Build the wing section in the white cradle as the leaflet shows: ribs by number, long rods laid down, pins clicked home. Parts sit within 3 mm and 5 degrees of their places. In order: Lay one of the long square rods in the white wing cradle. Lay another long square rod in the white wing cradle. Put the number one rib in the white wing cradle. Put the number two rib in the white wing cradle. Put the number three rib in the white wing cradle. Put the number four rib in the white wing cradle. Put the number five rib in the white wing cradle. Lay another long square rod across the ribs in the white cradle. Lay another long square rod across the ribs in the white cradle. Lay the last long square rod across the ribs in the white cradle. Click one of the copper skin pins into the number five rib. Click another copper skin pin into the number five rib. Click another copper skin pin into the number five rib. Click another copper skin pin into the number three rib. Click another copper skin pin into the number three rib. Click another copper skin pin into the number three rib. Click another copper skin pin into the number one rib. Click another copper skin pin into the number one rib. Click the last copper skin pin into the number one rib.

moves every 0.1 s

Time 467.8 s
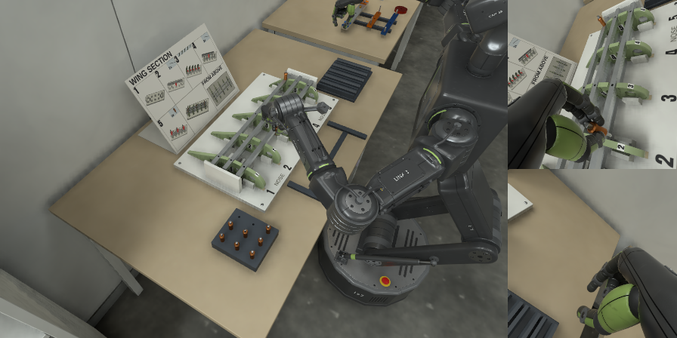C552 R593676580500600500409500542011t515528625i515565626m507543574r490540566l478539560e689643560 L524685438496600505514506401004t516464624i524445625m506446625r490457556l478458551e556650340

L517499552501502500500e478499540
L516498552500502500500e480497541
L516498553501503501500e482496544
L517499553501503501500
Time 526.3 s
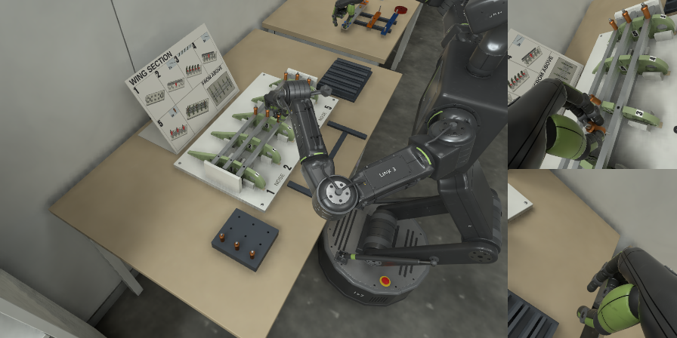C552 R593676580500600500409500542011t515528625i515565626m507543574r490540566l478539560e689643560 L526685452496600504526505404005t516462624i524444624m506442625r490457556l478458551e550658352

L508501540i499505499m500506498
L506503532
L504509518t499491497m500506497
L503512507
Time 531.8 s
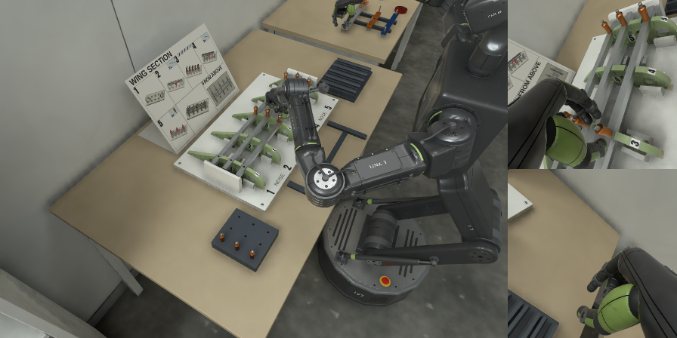C552 R593676580500600500409500542011t515528625i515565626m507543574r490540566l478539560e689644560 L527692462496600504526505404026t515474624i524433625m506433625r490460564l479461559e546661363

L484480461
L480490451
L479498448r500499501
L478499447
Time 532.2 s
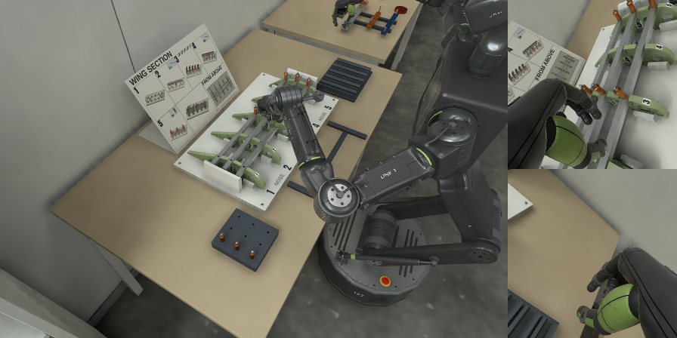C552 R593676580500600500409500542011t515528625i515565626m507543574r490540566l478539560e689643560 L519687443496600504526505404026t515474624i524433625m506433625r490460565l478461559e552659349

L479499448
L479500448
L478499448
L479499449e516491477
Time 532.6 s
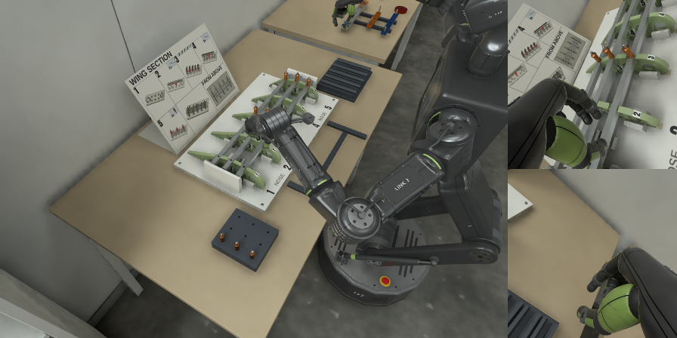C552 R593676580500600500409500542011t515528625i515565626m507543574r490540566l478539560e689643560 L510687422496600505526505404026t515474624i524433625m506433625r490460566l478461559e559657336

L479499448
L479499448
L479500448
L479500448
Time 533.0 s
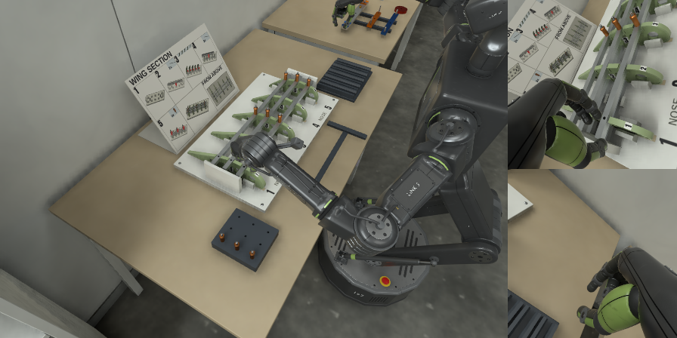C552 R593676580500600500409500542011t515528625i515565626m507543574r490540566l478539560e689643560 L501687399497600505526506404026t515474624i524433625m506433625r490460566l478461559e565655329

L479499448
L479499448
L480499449
L480499449
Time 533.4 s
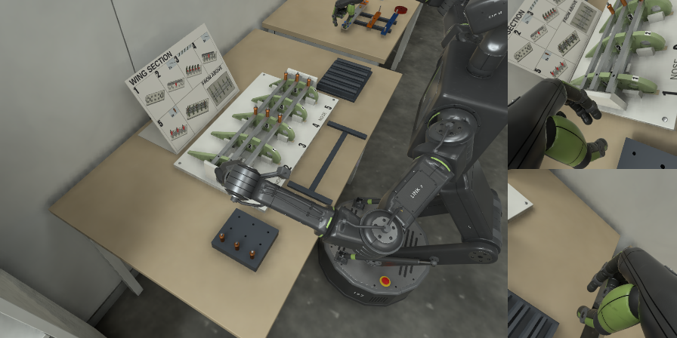C552 R593676580500600500409500542011t515528625i515565626m507543574r490540566l478539560e689643560 L492687377497600505526506404026t515474624i524433625m506433625r490460566l478461559e566654328

L480502450
L480509452499500501500
L485519462
L491528477
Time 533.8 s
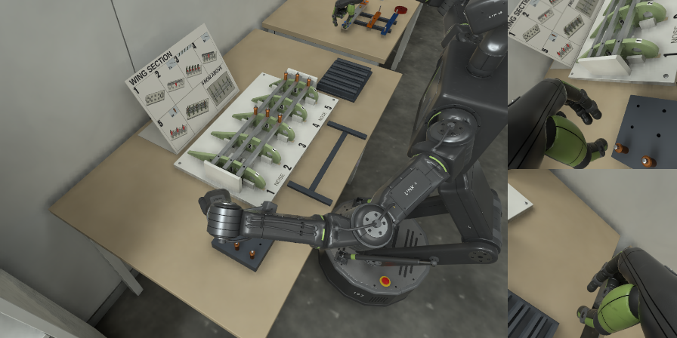C552 R593676580500600500409500542011t515528625i515565626m507543574r490540566l478539560e689643560 L483692358496600506526506404026t515474624i524433625m506433625r490460566l478461559e562655333

L497531490
L500525497e500506501
L501515499e499503500
L501505500
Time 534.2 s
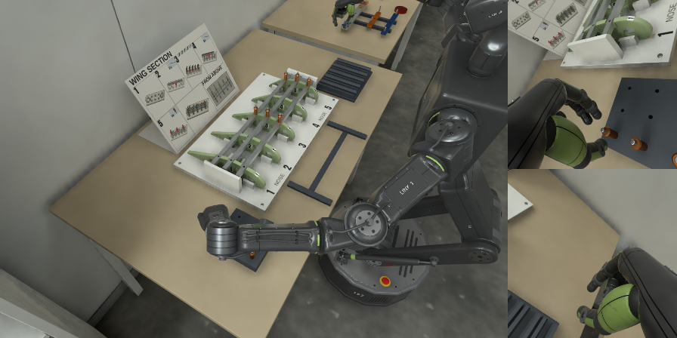C552 R593675580500600500409500542011t515528625i515565626m507543574r490540566l478539560e689643560 L482702355496600505526506404026t515474624i524433625m506433625r490460566l478461559e561657334

hold
hold
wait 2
L501499500
L501499501
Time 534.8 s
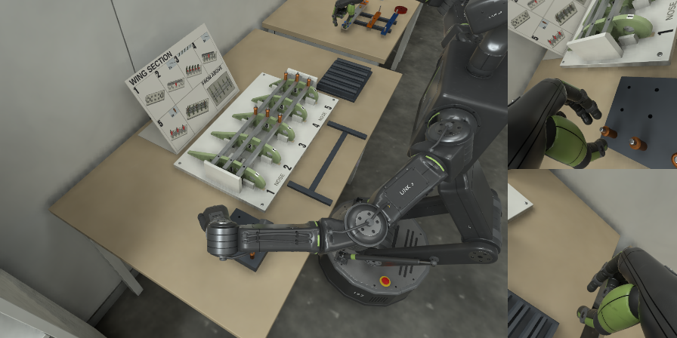C552 R593676580500600500409500542011t515528625i515565626m507543574r490540566l478539560e689643560 L482703355496600505526506404026t515474624i524433625m506433625r490460566l478461559e561658334

hold
hold
hold
L500508501t500501501i500499500
L500516502
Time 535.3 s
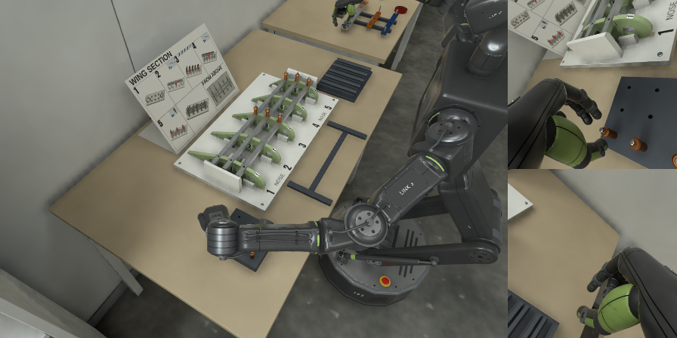C552 R593676580500600500409500542011t515528625i515565626m507543574r490540566l478539560e689643560 L482703355496600505526506404026t515474624i524433625m506433625r490460566l478461559e561658334

L500518502
L500515500
L501511500
L502508500
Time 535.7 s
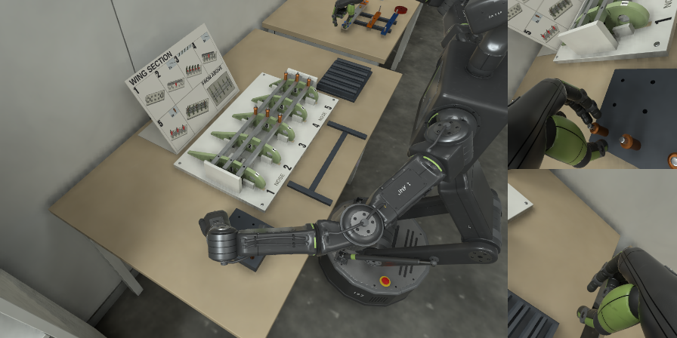C552 R593676580500600500409500542011t515528625i515565626m507543574r490540566l478539560e689643560 L482711356496600505526506404027t515475625i524432625m506433625r490460566l478461559e561661335

L501504500
hold
hold
L501498500
Lt500493500i500505500m500504501
